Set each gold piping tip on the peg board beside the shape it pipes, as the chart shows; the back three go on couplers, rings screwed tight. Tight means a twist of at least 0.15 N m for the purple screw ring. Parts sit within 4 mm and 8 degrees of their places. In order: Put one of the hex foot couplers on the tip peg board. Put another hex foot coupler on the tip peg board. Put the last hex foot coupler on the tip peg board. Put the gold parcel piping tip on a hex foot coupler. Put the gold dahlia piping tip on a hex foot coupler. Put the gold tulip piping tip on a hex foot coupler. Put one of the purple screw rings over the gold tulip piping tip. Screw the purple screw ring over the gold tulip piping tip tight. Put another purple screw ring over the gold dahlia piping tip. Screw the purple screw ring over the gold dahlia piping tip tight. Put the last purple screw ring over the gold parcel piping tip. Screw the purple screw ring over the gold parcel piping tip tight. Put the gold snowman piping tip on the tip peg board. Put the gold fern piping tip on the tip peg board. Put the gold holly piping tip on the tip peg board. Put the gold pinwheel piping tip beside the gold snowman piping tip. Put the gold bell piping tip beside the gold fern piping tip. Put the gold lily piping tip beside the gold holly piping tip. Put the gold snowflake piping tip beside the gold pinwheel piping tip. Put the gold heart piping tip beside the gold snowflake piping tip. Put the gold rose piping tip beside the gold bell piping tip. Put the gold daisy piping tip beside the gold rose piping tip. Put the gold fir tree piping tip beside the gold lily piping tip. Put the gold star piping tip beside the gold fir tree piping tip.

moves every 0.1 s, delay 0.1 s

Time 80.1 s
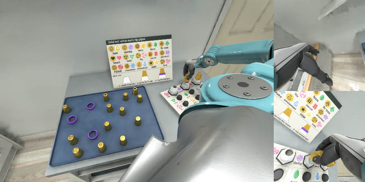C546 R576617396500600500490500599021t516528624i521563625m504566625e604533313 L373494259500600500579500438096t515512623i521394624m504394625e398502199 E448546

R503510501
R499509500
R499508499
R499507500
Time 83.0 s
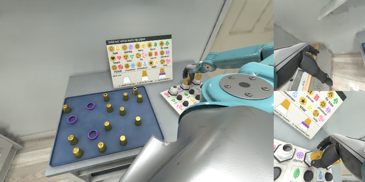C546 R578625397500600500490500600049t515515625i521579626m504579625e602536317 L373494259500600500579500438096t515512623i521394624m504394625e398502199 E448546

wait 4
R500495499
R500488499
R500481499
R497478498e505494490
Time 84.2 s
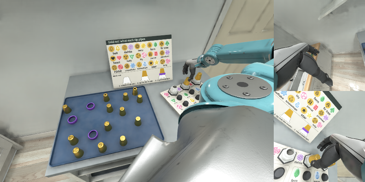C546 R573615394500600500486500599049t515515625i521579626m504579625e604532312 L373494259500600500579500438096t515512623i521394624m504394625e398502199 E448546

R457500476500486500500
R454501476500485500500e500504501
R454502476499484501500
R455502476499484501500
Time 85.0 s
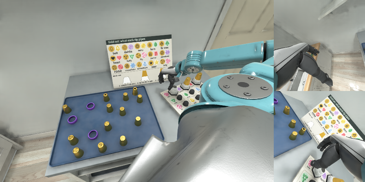C546 R534616372501600500443500582049t515515625i521579626m504579625e602535317 L373494259500600500579500438096t515512623i521394624m504394625e398502199 E448546

R455504472499484501500
R456506471499485501500
R456506471500485500500
R457505470500484500500
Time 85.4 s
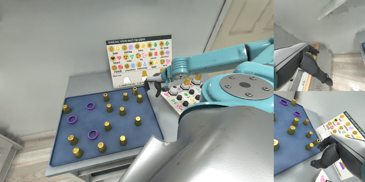C546 R518618362500600500428500569049t515515625i521579626m504579625e597537324 L373494259500600500579500438096t515512623i521394624m504394625e398502199 E448546

R459505470500484500500
R460506471500485500500
R459506470500485501500
R458506469499485501500
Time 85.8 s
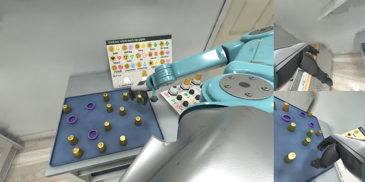C546 R500620349501600500414500551049t515515625i521579626m504579625e587541335 L373494259500600500579500438096t515512623i521394624m504394625e398502199 E448546

R458505469499484500500
R459505469500484500500
R460504468500485500500e455509521
R461504467500485500500
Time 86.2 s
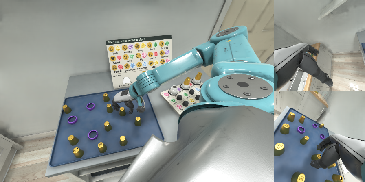C546 R482622336501600500405501530049t515515625i521579626m504579625e570546346 L373494259500600500579500438096t515512623i521394624m504394625e398502199 E448546

R462504467500485500500
R462505466500485501500
R462504466500484501500e449506507
R462503465500484500500
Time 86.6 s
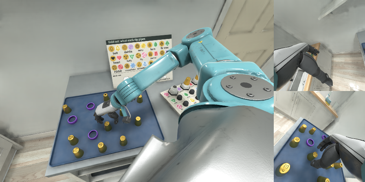C546 R463624320500600500400500505049t515515625i521579626m504579625e544550353 L373494259500600500579500438096t515512623i521394624m504394625e398502199 E448546

R462502466500485500500
R463502467499485501500
R465501469499486501500e453500494
R469502472500488500500
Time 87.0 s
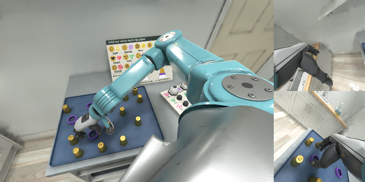C546 R447625305500600500402500482049t515515625i521579626m504579625e522551352 L373494259500600500579500438096t515512623i521394624m504394625e398502199 E448546

R475504477500491500500
R482507482500493501500
R490514489500495501500
R496519495
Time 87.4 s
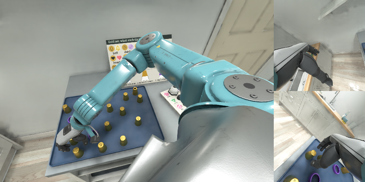C546 R438627297500600500404500470049t515515625i521579626m504579625e512552349 L373494259500600500579500438096t515512623i521394624m504394625e399502199 E448546

R498519499
R499515499
R500512500
R501509500
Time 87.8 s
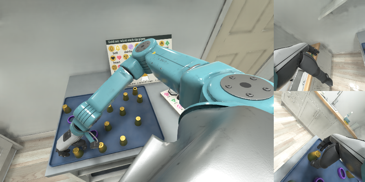C546 R437635295500600500405500469049t515515625i521579626m504579625e510558347 L373494259500600500579500438096t515512623i521394624m504394625e398502199 E448546

R500505500
hold
hold
hold
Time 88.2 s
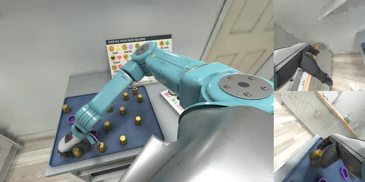C546 R437637295500600500405500469049t515515625i521579626m504579625e510559347 L373494259500600500579500438096t515512623i521394624m504394625e398502199 E448546

Rt500507500i500495500m500495500
hold
Ri500494500m500495500
Rt500505500i500494500m500495500
Rt500505500i500493500m500495500
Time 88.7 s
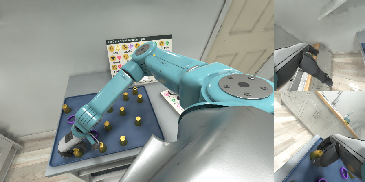C546 R437637295500600500405500469038t515521625i521574626m504574625e510559347 L373494259500600500579500438096t515512623i521394624m504394625e398502199 E448546

Rt500505500i500493500m500495500
Rt500505500i500493500m500495500
Rt500505500i500493500m500495500
Rt500500499i500498499m500495500
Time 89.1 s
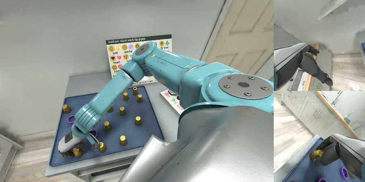C546 R437637295500600500405500469027t515526625i521567626m504568625e510559347 L373494259500600500579500438096t515512623i521394624m504394625e398502199 E448546

Rm500495500
Rm500495500
Rt500505499i500496499m500500499
Rt500510498i500494499m500500499
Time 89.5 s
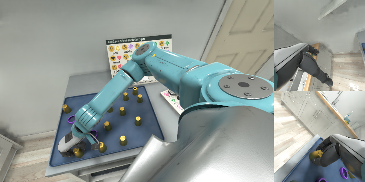C546 R437637295500600500405500469026t515524624i521566625m504563626e510559347 L373494259500600500579500438096t515512623i521394624m504394625e398502199 E448546

Ri500494499
Rt501510498i500494499m500498499
R500499500t501510498i500493498m500497499
R500495500
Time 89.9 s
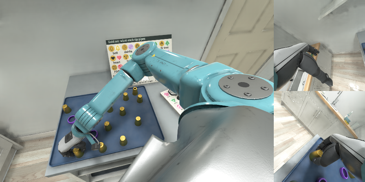C546 R437637295500600500405500469024t515526624i521565626m504565625e510559347 L373494259500600500579500438096t515512623i521394624m504394625e398502199 E448546

R500489500i499492498
R500483500t501511498e499484503
R500478500
R501474500
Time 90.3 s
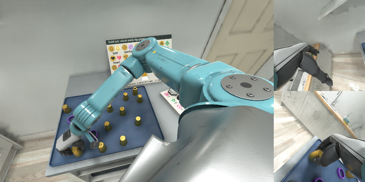C546 R437631295500600500405500469024t515526624i521565626m504564625e510556347 L373494259500600500579500438096t515512623i521394624m504394625e398502199 E448546

R503473503
R510478510500504500500
R518486519500507500500
R526491527500510500500
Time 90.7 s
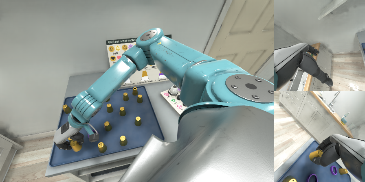C546 R441621299500600500404500474023t515526624i521565626m504564625e517548351 L373494259500600500579500438096t515512623i521394624m504394625e398502199 E448546

R532495532500512499500
R535498534500514499500
R536499534500514500500t502512497i500490497m500497499e550496503
R537498534500514500500t502513497
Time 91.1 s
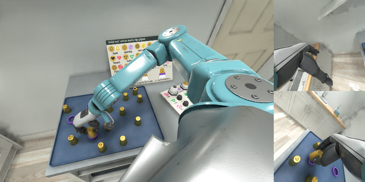C546 R453620312500600500400500490023t515526624i521565626m504564625e532548354 L373494259500600500579500438096t515512623i521394624m504394625e398502199 E448546

R538498533500514500500
R539499533500514499500
R539498532500514499500
R538498532500514499500
